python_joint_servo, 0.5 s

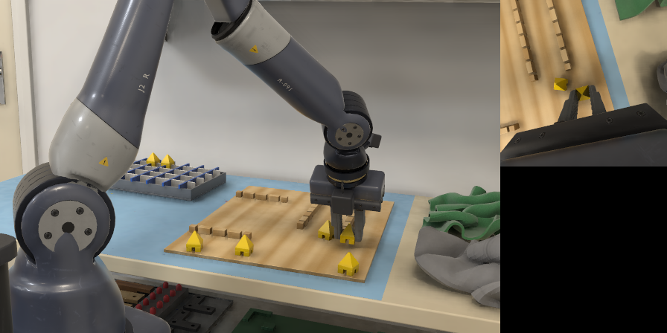R joints 48 30 99 31 38 -70, 420 -299 834, 42 0 -91, -1 -100 0, 23. Torso joints 382. Base. Camera -534 -448 1171, 92 31 -23, 33 -94 2
arm.servo_j([0.845, 0.518, 1.722, 0.533, 0.670, -1.220])
arm.gripper.move(0.023)
torso.move(0.382)
base.move(0.000, 0.000, 0.000)

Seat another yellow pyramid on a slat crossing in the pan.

arm.servo_j([0.813, 0.442, 1.690, 0.465, 0.753, -1.106])
arm.gripper.move(0.015)
